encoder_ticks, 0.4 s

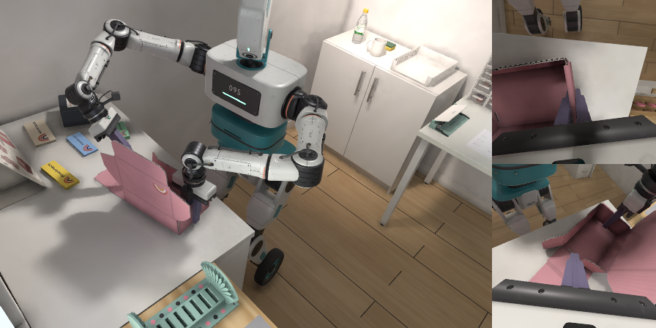R joints 114 42 -121 83 -32 74 -107, 472 -146 101, -23 56 -80, 78 59 19, 0. L joints 96 31 -98 96 95 -84 69, 470 121 15, 0 0 -100, -8 100 0, 9. Torso joints 318. Base. Camera 1056 665 973, -63 -40 -67, -61 79 10
3345,2528,668,2987,1679,2891,834,0,3145,2401,931,3144,3130,1087,2837,9,318,0,0,2048

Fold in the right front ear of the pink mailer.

3453,2480,675,3152,1530,2908,769,0,3144,2400,931,3141,3131,1087,2835,0,317,0,0,2048
